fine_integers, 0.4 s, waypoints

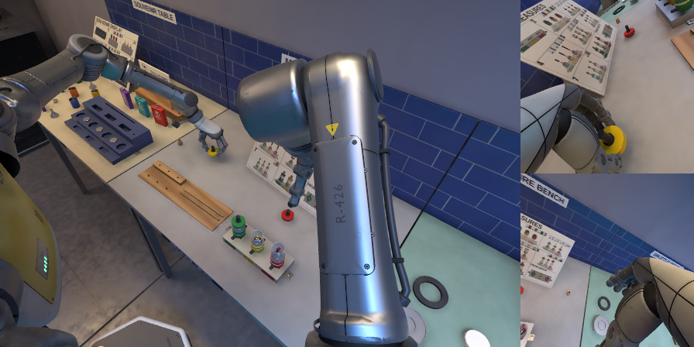R 601 -205 500, 0 0 -100, 100 0 0, 104, tips 9 -10 133, 25 112 135, 7 113 135, -11 113 131. L 638 457 49, 0 0 -100, -70 71 0, 37, tips 14 -23 134, 26 -75 135, 6 -76 135, -11 -47 60. Base. Camera 331 -461 892, 35 60 -72, 87 -50 1
60060,-20497,49990,-22203,-22211,41,10370,877,-993,13308,2488,11226,13491,651,11268,13534,-1137,11309,13134,63808,45715,4937,11906,-29033,33,3652,1405,-2292,13378,2586,-7549,13545,622,-7579,13525,-1074,-4686,6016,0,0,0

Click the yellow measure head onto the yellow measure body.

60027,-20466,50007,-22192,-22203,18,10370,878,-985,13311,2491,11221,13493,655,11266,13535,-1140,11305,13136,63462,42527,7711,10912,-29401,61,2210,1607,-5498,12377,2363,-5891,13119,591,-6028,12987,-1072,-4631,6028,-2,-2,-1
